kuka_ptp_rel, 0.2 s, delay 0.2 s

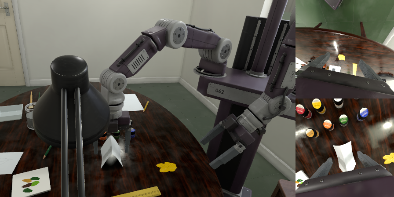R joints 24 69 60 0 50 -63, 513 -390 44, 0 0 -100, -63 78 0, 96. L joints -27 47 132 -33 -38 1, 381 -78 85, 31 -54 -79, 87 50 0, 110. Torso joints 655. Camera 1010 -33 543, -82 -39 -43, -46 88 9

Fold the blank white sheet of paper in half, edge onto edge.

R: PTP_REL {A1 0.03, A2 -0.11, A3 -0.03, A4 0.00, A5 0.12, A6 -0.02}
L: PTP_REL {A1 0.01, A2 -0.01, A3 0.06, A4 0.03, A5 -0.06, A6 -0.05}
